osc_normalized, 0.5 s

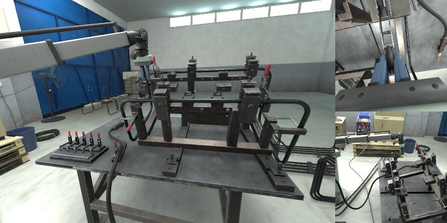R 415 -1015 461, 16 -16 -97, 71 70 0, 17. Camera -420 -646 482, 83 -50 -25, -53 -85 -3

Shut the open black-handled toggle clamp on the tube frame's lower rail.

[-0.177, 0.184, 0.126, -0.458, -0.461, 0.004, 1.00]
